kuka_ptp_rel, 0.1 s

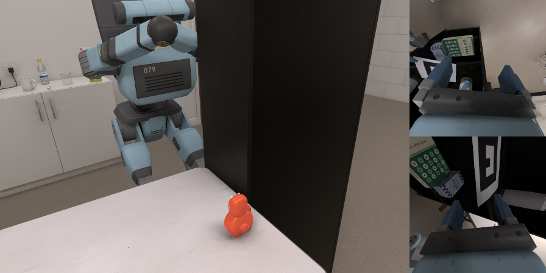R joints 111 -23 -107 95 -121 100 36, 449 219 228, 86 -14 -50, 49 -7 87, 62. L joints 122 80 -91 114 108 -115 23, 420 490 401, 0 0 -100, 27 96 0, 94. Torso joints 216. Camera 1385 -535 542, -79 47 -41, 53 85 -5

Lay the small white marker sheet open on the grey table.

R: PTP_REL {A1 -0.64, A2 -0.03, A3 0.33, A4 -0.05, A5 -0.65, A6 0.62, A7 -0.26}
L: PTP_REL {A1 0.08, A2 0.16, A3 0.07, A4 0.12, A5 0.04, A6 -0.05, A7 -0.01}
